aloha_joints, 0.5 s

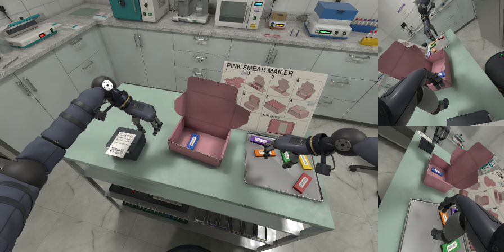R joints 66 82 -91 113 92 -34 -25, 441 -318 968, 0 0 -100, 67 75 0, 50, tips 15 14 124, 24 80 126, 7 80 126, -10 40 66, -21 39 60. L joints 49 33 -42 78 88 -86 -65, 552 157 999, -1 -5 -100, 7 100 -5, 30, tips 15 -24 124, 24 -69 125, 6 -69 125, -10 -40 66, -21 -39 59. Torso joints 807. Base. Head 0 49. Camera 128 0 1515, 66 0 -75, 0 -100 0
[0.863, 0.575, -0.728, 1.369, 1.544, -1.498, -1.128, 0.31, 0.015, -0.024, 0.124, 0.024, -0.069, 0.125, 0.006, -0.069, 0.125, -0.010, -0.040, 0.066, -0.021, -0.039, 0.059, 1.149, 1.424, -1.583, 1.968, 1.610, -0.589, -0.435, 0.53, 0.015, 0.014, 0.124, 0.024, 0.080, 0.126, 0.007, 0.080, 0.126, -0.010, 0.040, 0.066, -0.021, 0.039, 0.060, 0.807, 0.000, 0.000, 0.000, 0.002, 0.854]

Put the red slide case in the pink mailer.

[0.863, 0.575, -0.728, 1.369, 1.544, -1.498, -1.128, 0.32, 0.015, -0.024, 0.125, 0.024, -0.069, 0.125, 0.006, -0.069, 0.125, -0.010, -0.040, 0.066, -0.021, -0.039, 0.059, 1.017, 1.614, -1.625, 1.853, 2.025, -0.460, -0.932, 0.52, 0.016, 0.015, 0.124, 0.024, 0.080, 0.126, 0.007, 0.080, 0.126, -0.010, 0.040, 0.065, -0.021, 0.039, 0.060, 0.807, 0.000, 0.000, 0.000, 0.003, 0.852]
